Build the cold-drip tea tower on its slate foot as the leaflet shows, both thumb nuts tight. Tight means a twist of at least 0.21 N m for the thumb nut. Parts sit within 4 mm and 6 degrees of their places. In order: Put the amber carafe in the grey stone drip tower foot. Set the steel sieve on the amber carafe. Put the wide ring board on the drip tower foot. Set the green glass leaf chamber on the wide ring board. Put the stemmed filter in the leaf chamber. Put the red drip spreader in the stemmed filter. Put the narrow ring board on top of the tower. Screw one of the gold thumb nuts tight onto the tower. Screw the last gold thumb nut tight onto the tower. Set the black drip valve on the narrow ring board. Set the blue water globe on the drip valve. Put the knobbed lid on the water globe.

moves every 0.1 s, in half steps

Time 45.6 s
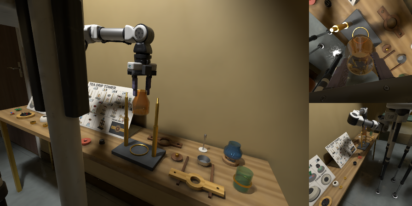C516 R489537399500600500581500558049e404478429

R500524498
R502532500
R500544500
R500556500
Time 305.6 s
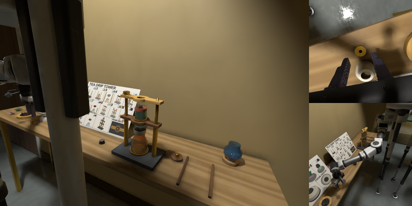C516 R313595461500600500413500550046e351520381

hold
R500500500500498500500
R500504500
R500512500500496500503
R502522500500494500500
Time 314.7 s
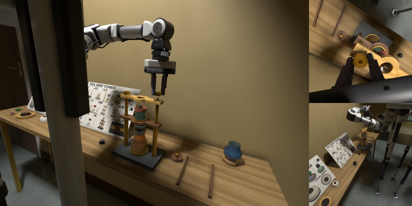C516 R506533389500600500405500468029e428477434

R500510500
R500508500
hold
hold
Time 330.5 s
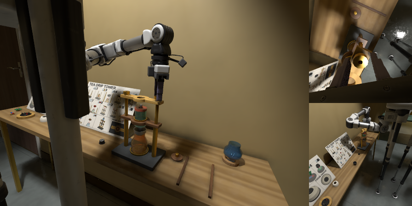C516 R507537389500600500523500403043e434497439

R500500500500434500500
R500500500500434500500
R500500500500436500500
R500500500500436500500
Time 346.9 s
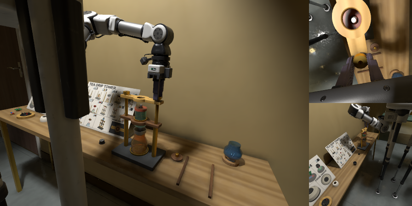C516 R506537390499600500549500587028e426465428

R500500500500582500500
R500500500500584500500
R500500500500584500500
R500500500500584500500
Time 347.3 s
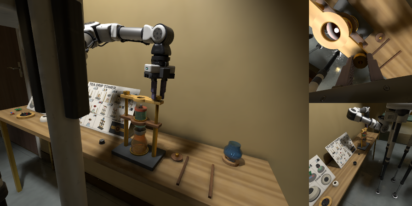C516 R507537390499600501589500545028e428474433

R500500500500584500500
R500500500500584500500
R500500500500584500500
R500500500500584500500
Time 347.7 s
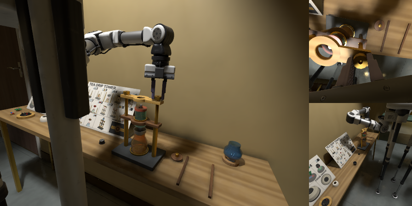C516 R507537389500600501599500486028e430483436

R500500500500584500500
R500500500500584500500
R500500498500582500500
R500500498500582500500
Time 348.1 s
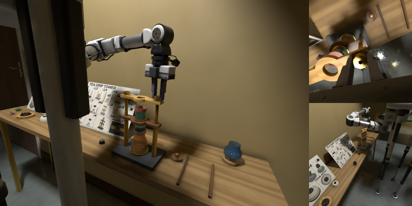C516 R507537389500600501574500433028e432490438

R500500498500584500500
R500500500500584500500
R500500500500584500500
R500500500500584500500
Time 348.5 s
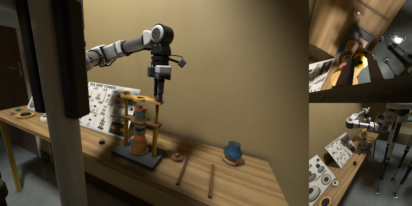C516 R507537389501600500523500403028e434498440

R500500500500584500500
R500500500500584500500
R500500500500566500500
R500500500500534500500
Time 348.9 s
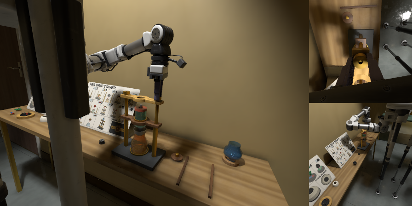C516 R507537389501600500473500404028e436504440

hold
hold
R500500500500500500515
hold
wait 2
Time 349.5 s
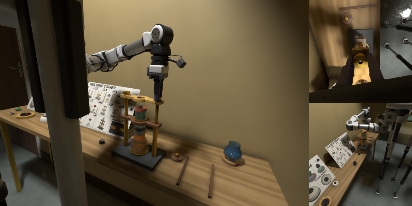C516 R507537389501600500471500404034e436504440

hold
hold
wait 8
R500500500500486500500
R500500500500462500500
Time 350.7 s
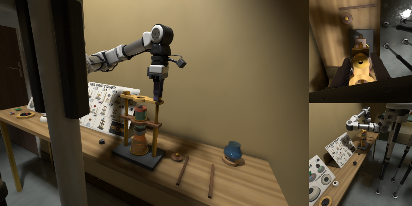C516 R507537389501600500474500403043e436504440

R500500500500442500500
R498500500500436500500
R500500500500436500500
R500500500500436500500
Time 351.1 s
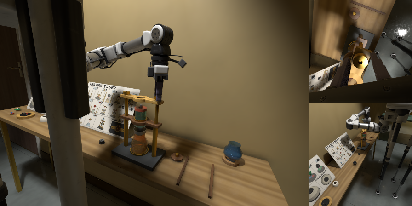C516 R507537389501600501517500401043e435499440

R500500500500434500500
R500500500500434500500
R500500500500436500500
R500498500500436500500
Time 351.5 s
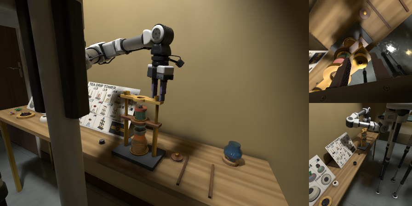C516 R507537389500600501560501420043e433494439

R498500500500436500500
R498500500500436500500
R500500502500436500500
R502500500500434500500
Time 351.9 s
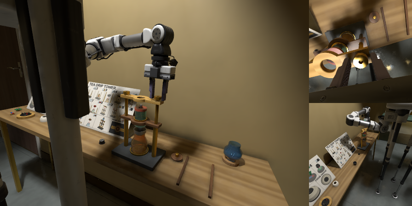C516 R507537389500600501589501455043e431488438

R500500500500434500500
R500500500500436500500
R500500500500436498500
R500500500500436498500
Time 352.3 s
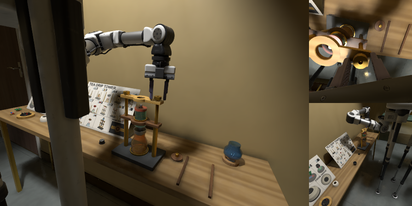C516 R507537390500600501600500500043e430482436

R500500500500436500500
R500498500500436500500
R500500500500434500500
R498500500500434500500
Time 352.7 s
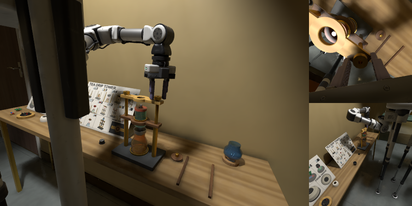C516 R507537390499600501589500545043e429476434

R500500500498436500500
R500500500500436500500
R500500500500436500500
R500500498500436500500
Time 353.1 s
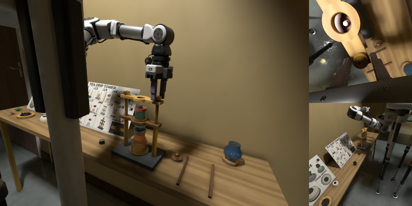C516 R507537390499600500560501580043e427470431

R500498500500436500500
R500500500500448500500
R500500500
R500500498500494498500
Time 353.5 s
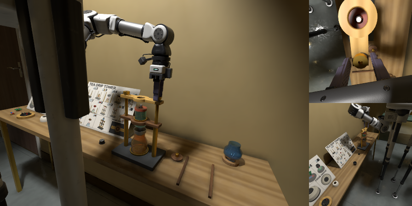C516 R506537390499600500529501596043e427465428

hold
R500500500500500500500
hold
hold
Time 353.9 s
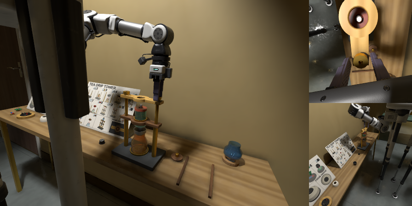C516 R506537390499600500529500596043e426465428

hold
R500500500500500500493
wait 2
R500500500500500500504
hold
R500500500500500500493
hold
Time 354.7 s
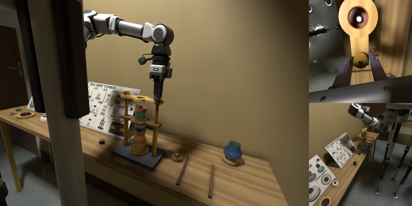C516 R506537390499600500529500596036e426465428

hold
hold
R500500500500500500493
hold
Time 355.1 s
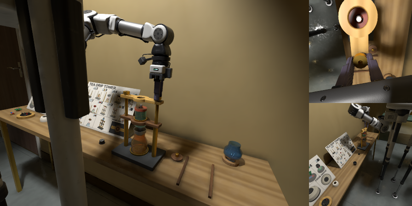C516 R507537390499600500529500596028e426465428

R500500500500500500493
R500500500500500500504
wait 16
R500500500500518500500
R500500500500550500500
R500500500500574500500
